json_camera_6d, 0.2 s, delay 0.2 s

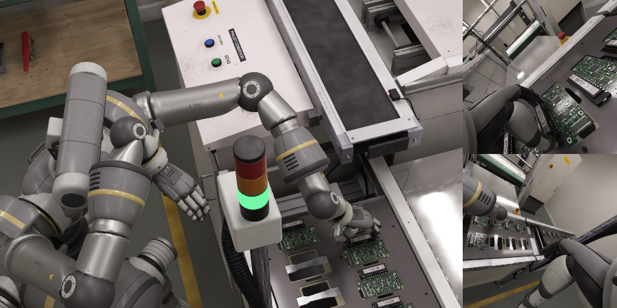R -95 99 1491, 8 63 77, 86 35 -37, 81, tips 13 -10 103, 18 89 104, 3 89 105, -11 90 102, -24 88 86. L 322 212 1789, 8 63 77, -97 24 -9, 62, tips 13 -1 105, 20 -75 105, 5 -75 105, -9 -36 47, -18 -35 43. Camera 2405, -8 -63 -77
{"right": {"position": [-0.095, 0.099, 1.491], "rotation": [0.505, -0.694, 0.513, 0.860, 0.351, -0.372], "gripper": 0.081, "thumb": [0.013, -0.010, 0.103], "index": [0.018, 0.089, 0.104], "middle": [0.003, 0.089, 0.105], "ring": [-0.011, 0.090, 0.102], "little": [-0.024, 0.088, 0.086]}, "left": {"position": [0.322, 0.212, 1.789], "rotation": [0.246, 0.736, -0.631, -0.966, 0.243, -0.094], "gripper": 0.062, "thumb": [0.013, -0.001, 0.105], "index": [0.020, -0.075, 0.105], "middle": [0.005, -0.075, 0.105], "ring": [-0.009, -0.036, 0.047], "little": [-0.018, -0.035, 0.043]}}

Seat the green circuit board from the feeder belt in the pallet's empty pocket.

{"right": {"position": [-0.095, 0.099, 1.491], "rotation": [0.505, -0.694, 0.513, 0.860, 0.351, -0.372], "gripper": 0.081, "thumb": [0.013, -0.010, 0.103], "index": [0.018, 0.089, 0.104], "middle": [0.003, 0.089, 0.105], "ring": [-0.011, 0.090, 0.102], "little": [-0.024, 0.088, 0.086]}, "left": {"position": [0.322, 0.213, 1.790], "rotation": [0.246, 0.736, -0.631, -0.966, 0.242, -0.094], "gripper": 0.071, "thumb": [0.013, 0.005, 0.105], "index": [0.020, -0.082, 0.105], "middle": [0.005, -0.083, 0.105], "ring": [-0.009, -0.036, 0.047], "little": [-0.018, -0.035, 0.043]}}
